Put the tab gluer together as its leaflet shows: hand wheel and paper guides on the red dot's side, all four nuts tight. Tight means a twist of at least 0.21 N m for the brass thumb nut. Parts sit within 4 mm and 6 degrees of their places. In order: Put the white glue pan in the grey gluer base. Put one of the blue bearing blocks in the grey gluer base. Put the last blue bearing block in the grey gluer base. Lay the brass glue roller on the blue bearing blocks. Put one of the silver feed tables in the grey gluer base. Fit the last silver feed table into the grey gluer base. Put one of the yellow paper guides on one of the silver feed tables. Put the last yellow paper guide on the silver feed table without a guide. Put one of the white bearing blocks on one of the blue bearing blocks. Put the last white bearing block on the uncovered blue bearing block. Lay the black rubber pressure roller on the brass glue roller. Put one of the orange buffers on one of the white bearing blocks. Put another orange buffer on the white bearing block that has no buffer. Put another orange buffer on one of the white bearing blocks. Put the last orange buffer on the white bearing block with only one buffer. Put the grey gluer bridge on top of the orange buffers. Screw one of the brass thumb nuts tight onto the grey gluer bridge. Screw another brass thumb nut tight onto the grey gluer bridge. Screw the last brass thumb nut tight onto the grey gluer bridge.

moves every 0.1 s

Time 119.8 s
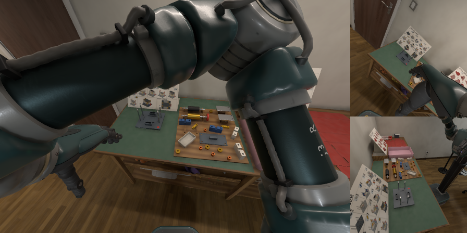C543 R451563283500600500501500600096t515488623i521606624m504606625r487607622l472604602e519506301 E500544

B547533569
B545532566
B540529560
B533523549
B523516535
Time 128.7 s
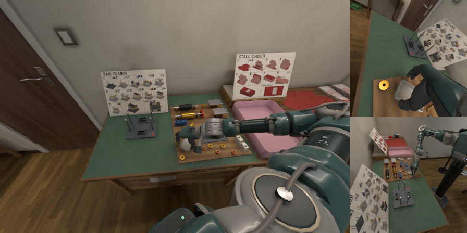C546 R511640331500600500416500554065t515508625i523586625m506590625r490540565l479539559e603556298 E470547

R499514499
R499510499t500498500i500502500
R500508498
R500505498
hold
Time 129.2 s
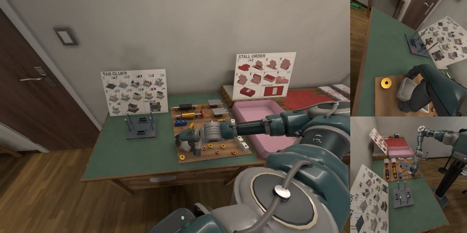C546 R511645331499600500416500554072t515503625i524590625m507590625r490541566l479539560e601557300 E470547

R499501499
hold
hold
Rt500505500i500495500m500494500
Rt500510500i500490500m500490500
Rt500510500i500495500m499495500r500500499l500500499
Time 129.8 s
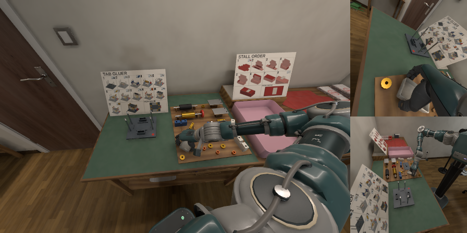C546 R511645331500600500416500553061t515508625i524585625m507585625r490541566l479539560e601557301 E470547

Rt500499500m500499500r500499500l500499500
Rt500499500i500499500m500499500
Rt501512499i500492500m500492499r500500499l500500499
Rt502526496i499486499m499487497r500500497l500500497
Rt502533493i499484498m499484496l501500497
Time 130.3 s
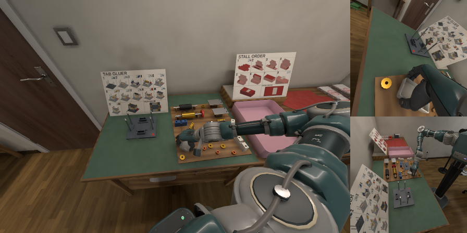C546 R511645331500600500416500553053t515512625i524581626m506581625r490540565l479539558e601557301 E470547

Rt501526495i499488498m500488497r500500497l501500497
Rt501521497m500489498r500500497
R500494499t501516498i499491499m500491499r500500497l500500498
R500486499t500511498i499493499m500493499r500500497l500500498
R498476499500501500500t500509499i500495500m500495499r500500497l500501498
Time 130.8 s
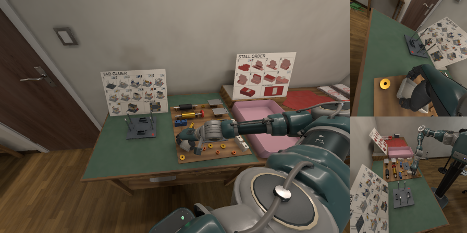C546 R511643331500600500416500554053t515512624i523580625m506580625r491540560l479539554e602556299 E470547

R496468500500503500500t500507500i500496500m500496500r499501498l500501498
R487464504500507500500t500506500i500498500m500497500l500501499
R474463511500512500500r499502500l500501500
R462467516500514499500m500497499
R456472519500515499500t501508500i500496500m500496499
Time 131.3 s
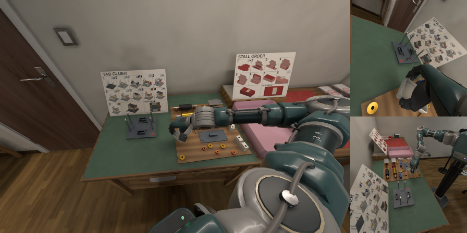C546 R499624337500600500427500568054t515511624i524581625m506581626r490541559l478541553e598557305 E470547

R454476521500516500500e459496547
R453478521500516500500t501509499r500501499
R453480521501516500500l500500499
R452484519500516500500t500509499
R452485521501515500500
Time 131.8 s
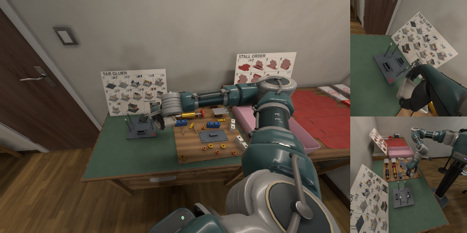C546 R475614349500600499450501586054t515512624i524581626m507581626r490542558l478541552e573555327 E470547

R451486521501515500500t500508500e443494527
R451488521501516500500e442492521
R451491521500516500500t500507500
R451493522500515500500l501500501
R451495522501515500500
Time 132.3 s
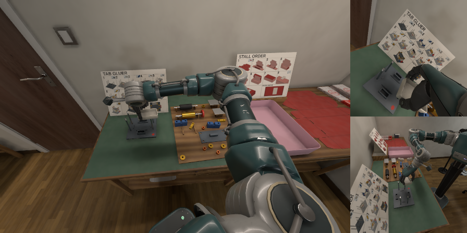C546 R452609360500600499473501596054t515511625i524580626m507581626r490542558l478541552e541552338 E470547

R455505519501515500500t501509499
R463519515501513500500e452509499
R477534510501508500500
R491545504
R499548500501501500500t500507500
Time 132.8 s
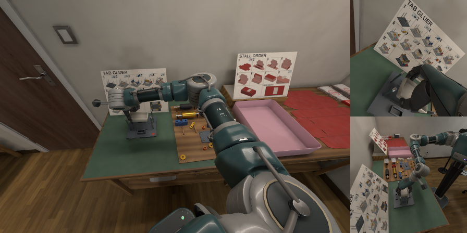C546 R436624368501600500492500600054t515511624i524580626m507581626r490542558l479541553e520558338 E470547

R501544499e494521497
R500536499
R500528498
R500518498t500508500
R500507499
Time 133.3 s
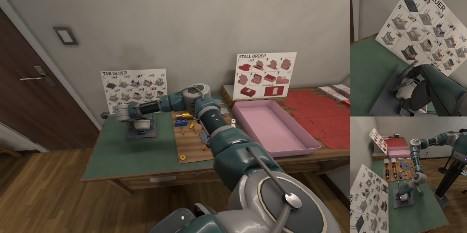C546 R436640368500600500492500600054t515511625i524580626m507581626r490542558l479541553e518568336 E470547

Rt500509499
Rm500495499l500500499
Rr500500499
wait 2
Rt501507500i499496500m500496499
Rr500500501l500500501
